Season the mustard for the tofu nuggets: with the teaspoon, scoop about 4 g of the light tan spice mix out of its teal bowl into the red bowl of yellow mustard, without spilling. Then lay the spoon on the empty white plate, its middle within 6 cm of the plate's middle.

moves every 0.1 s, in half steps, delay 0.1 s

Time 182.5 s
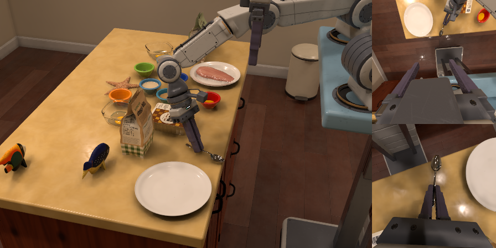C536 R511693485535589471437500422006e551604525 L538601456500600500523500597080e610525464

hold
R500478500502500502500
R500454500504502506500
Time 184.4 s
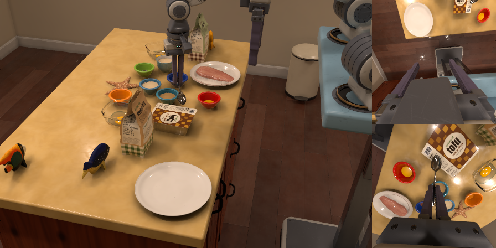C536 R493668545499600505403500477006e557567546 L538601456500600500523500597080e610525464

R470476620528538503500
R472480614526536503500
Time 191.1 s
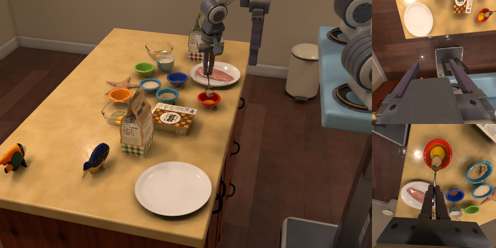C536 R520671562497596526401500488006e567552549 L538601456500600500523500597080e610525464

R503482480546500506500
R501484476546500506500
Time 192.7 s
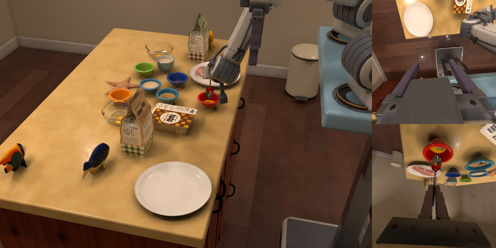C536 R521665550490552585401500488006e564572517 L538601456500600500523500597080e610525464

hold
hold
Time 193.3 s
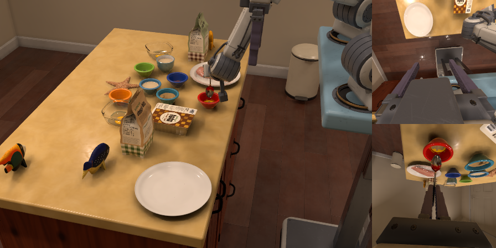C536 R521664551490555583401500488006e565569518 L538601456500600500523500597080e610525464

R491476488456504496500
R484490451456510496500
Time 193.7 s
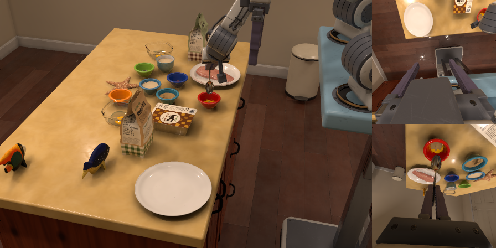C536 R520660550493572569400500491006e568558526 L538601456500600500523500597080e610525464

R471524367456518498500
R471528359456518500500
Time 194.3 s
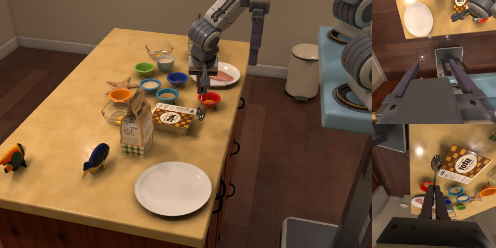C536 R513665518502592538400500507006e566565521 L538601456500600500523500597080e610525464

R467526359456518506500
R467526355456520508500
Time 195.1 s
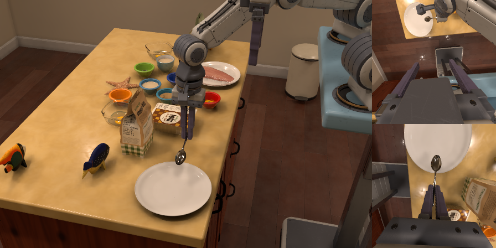C536 R501673471497600490404500528006e561583512 L538601456500600500523500597080e610525464

R470536379459518516500
R475550401461514514500
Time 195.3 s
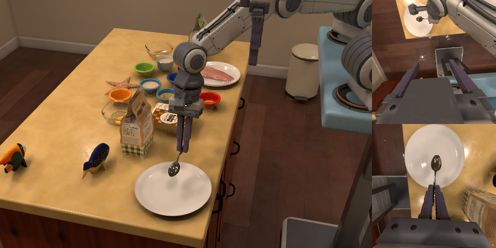C536 R498675459492597479406500534006e561588510 L538601456500600500523500597080e610525464

R485564435467508514500
R492564464475504511500
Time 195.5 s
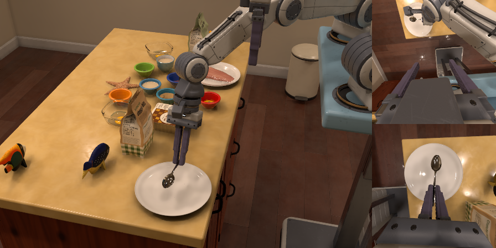C536 R496679450487594469407500538006e561592508 L538601456500600500523500597080e610525464

R497548486
R498528498
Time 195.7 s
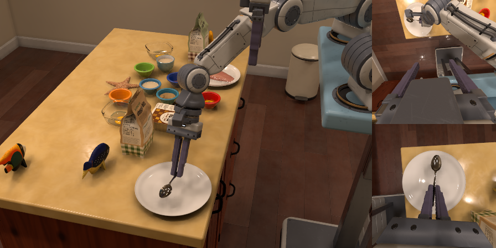C536 R495684446483591461408500539006e561595508 L538601456500600500523500597080e610525464

hold
hold
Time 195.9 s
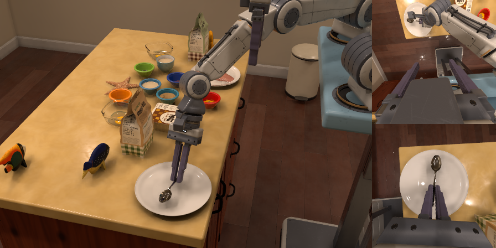C536 R495687445482589459408500539006e561596508 L538601456500600500523500597080e610525464

hold
hold
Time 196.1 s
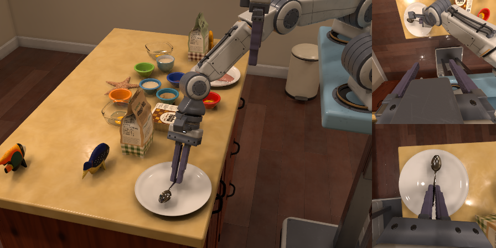C536 R495687446482589459408500539006e560597508 L538601456500600500523500597080e610525464

R502504500
R502508500
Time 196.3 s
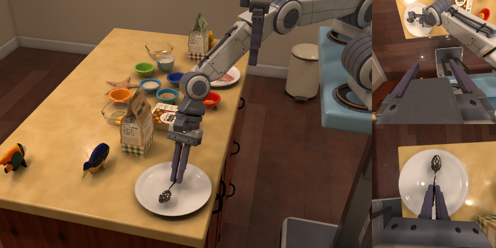C536 R495687446482589459408500539006e560597508 L538601456500600500523500597080e610525464

R502510500
R500512500498500500500
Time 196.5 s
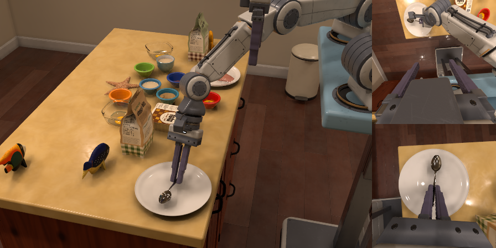C536 R495688446482589459408500539006e560597508 L538601456500600500523500597080e610525464

R500512500
R500512502
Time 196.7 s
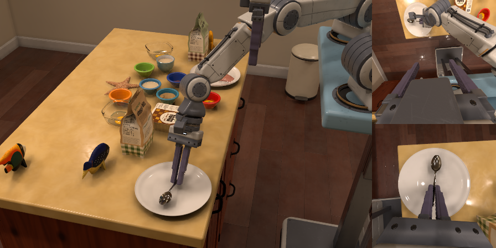C536 R495689445482589458408500539006e560597508 L538601456500600500523500597080e610525464

R500510500
R502510500
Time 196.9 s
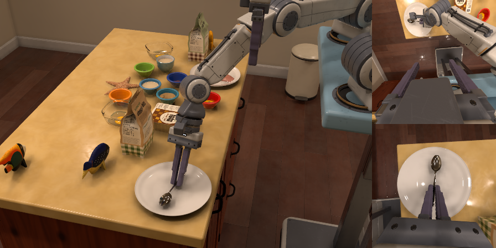C536 R495690446482589458408500539006e560598508 L538601456500600500523500597080e610525464

R500512500
R500512500
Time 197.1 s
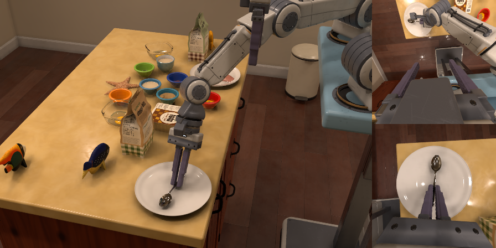C536 R495691446482589458408500539006e560599508 L538601456500600500523500597080e610525464

R500512500
R500500500
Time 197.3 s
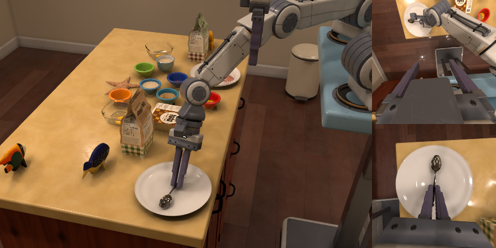C536 R495692446482589458408500539006e560599508 L538601456500600500523500597080e610525464

hold
hold
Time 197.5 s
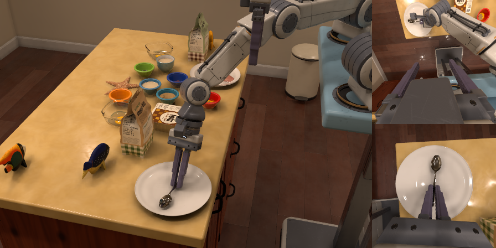C536 R495692446482589458408500539006e560600508 L538601456500600500523500597080e610525464

hold
hold
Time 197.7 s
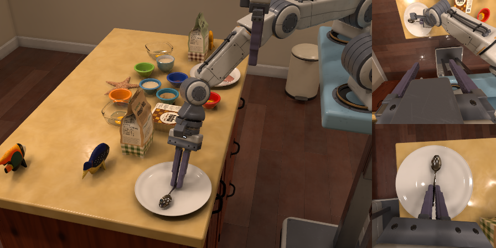C536 R495692446482589458408500539006e560599508 L538601456500600500523500597080e610525464

hold
R500500500500500500516
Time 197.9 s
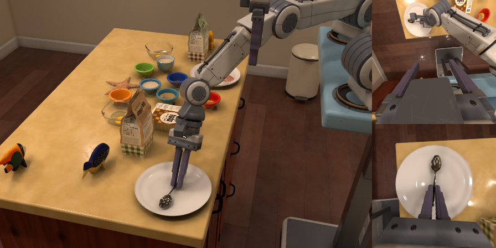C536 R495692446482589458408500539006e560599508 L538601456500600500523500597080e610525464

hold
hold
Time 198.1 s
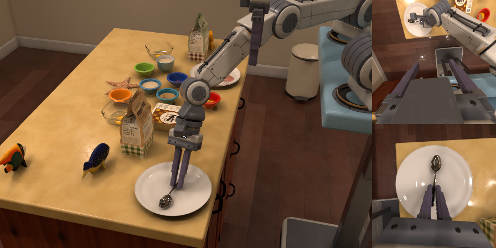C536 R495692446482589458408500539021e560599508 L538601456500600500523500597080e610525464

hold
R500492500
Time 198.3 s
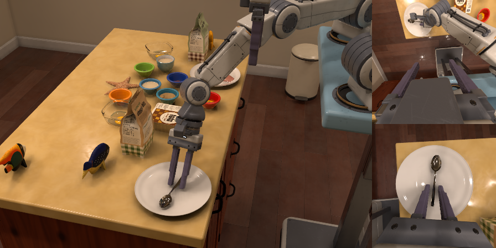C536 R495692446482589458408500539022e560599508 L538601456500600500523500597080e610525464

R500474500
R504448502502500500523
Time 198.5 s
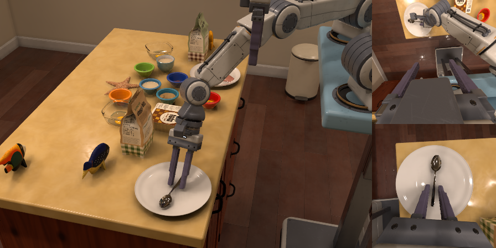C536 R495691446482589458408500539022e560599508 L538601456500600500523500597080e610525464

R508420506504500498500
R517400513510500496500
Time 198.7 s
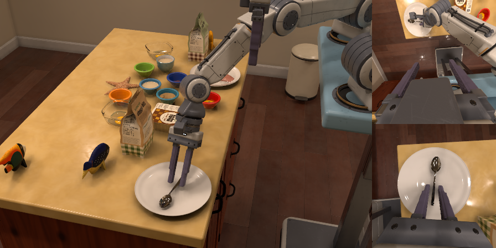C536 R495688446482589458408500539024e560596508 L538601456500600500523500597080e610525464

R525390523516500493500
R531396528518500493500
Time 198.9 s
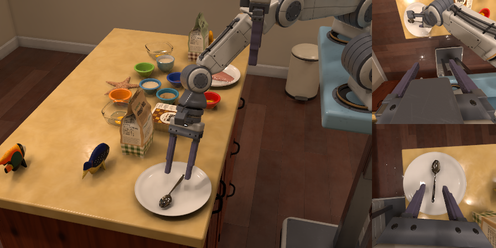C536 R496680446483590460408500539045e562590508 L538601456500600500523500597080e610525464

R529414527518500493500
R523438521514500493500
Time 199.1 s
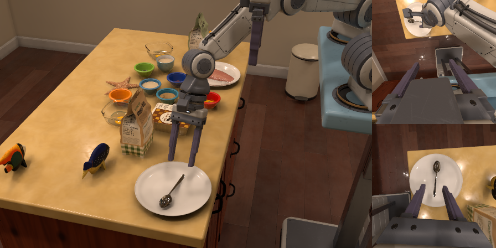C536 R498671448484592464408500539045e564582509 L538601456500600500523500597080e610525464

R515466511
R506484506
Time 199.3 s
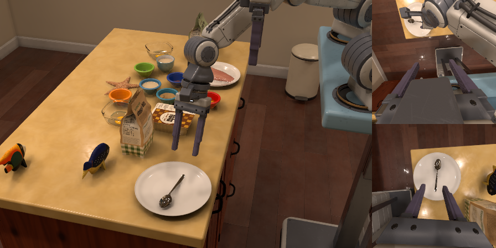C536 R501665450486594468408500539045e565578509 L538601456500600500523500597080e610525464

R502496502502500500500
hold
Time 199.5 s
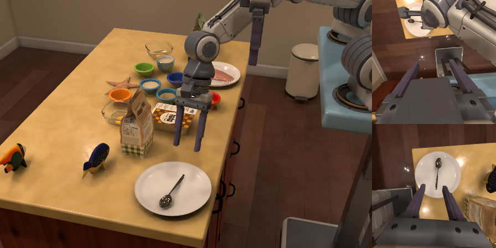C536 R501663451487594470408500539045e566576510 L538601456500600500523500597080e610525464

hold
hold
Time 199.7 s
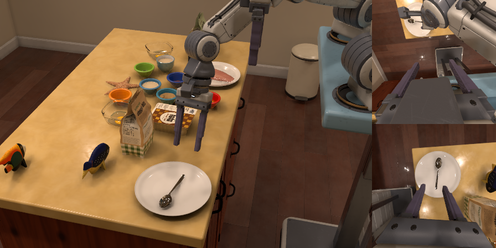C536 R501663451487594470408500539045e566576510 L538601456500600500523500597080e610525464

hold
hold
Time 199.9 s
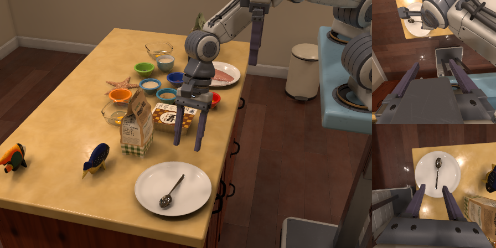C536 R501663451487594470408500539045e566576509 L538601456500600500523500597080e610525464

hold
hold
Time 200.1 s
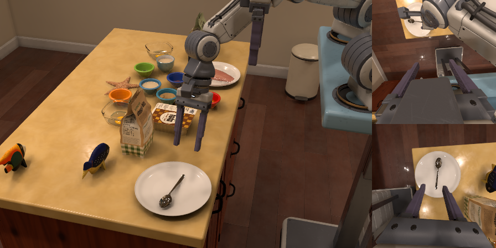C536 R501663451487594470408500539045e566576509 L538601456500600500523500597080e610525464

hold
hold
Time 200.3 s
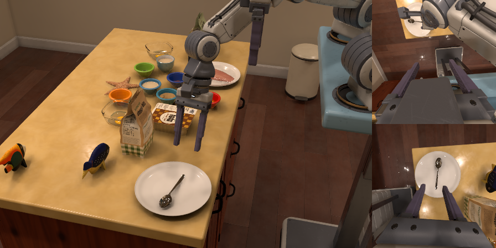C536 R501663451487594470408500539045e566576509 L538601456500600500523500597080e610525464

hold
hold
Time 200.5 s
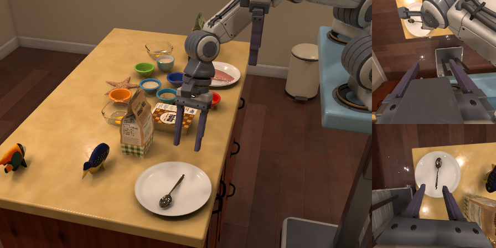C536 R501663451487594470408500539045e566576509 L538601456500600500523500597080e610525464

hold
hold
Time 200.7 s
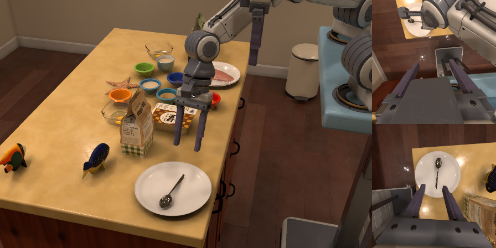C536 R501663451487594470408500539045e566576509 L538601456500600500523500597080e610525464

hold
hold
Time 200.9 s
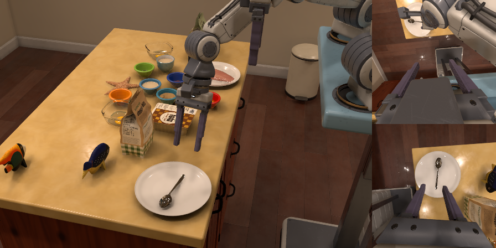C536 R501663451487594470408500539045e566576509 L538601456500600500523500597080e610525464

done
